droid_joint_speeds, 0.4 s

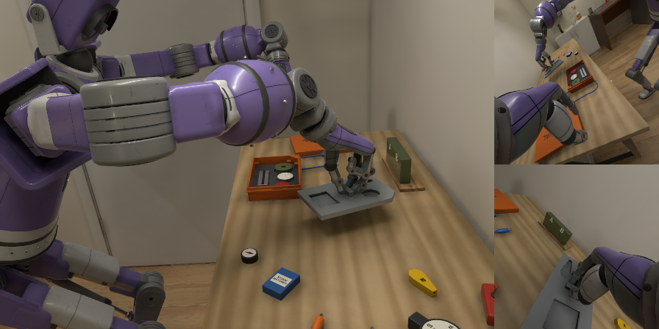R joints 146 61 -117 105 70 -52 50, 590 -271 78, 0 1 -100, 100 4 0, 5, tips 15 34 124, 24 53 125, 5 54 125, -11 43 56. L joints 116 40 -71 65 114 -90 -73, 585 190 92, 0 0 -100, 15 99 0, 22, tips 16 -21 125, 15 -72 126, 7 -43 74, -10 -40 66. Torso joints 305. Base. Camera 307 -918 451, 14 90 -41, 97 -20 -11

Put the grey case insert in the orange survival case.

[0.02, -0.04, -0.01, 0.12, 0.23, 0.17, -0.42, 1.00, 0.000, 0.000, 0.000, 0.000, 0.000, 0.000, 0.000, 0.000, 0.000, 0.000, 0.000, 0.000, 0.00, 0.00, 0.00, 0.00, 0.00, 0.00, 0.00, 0.77, 0.000, 0.000, 0.000, 0.000, 0.000, 0.000, 0.000, 0.000, 0.000, 0.000, 0.000, 0.000, 0.002, 0.000, 0.000, 0.000]
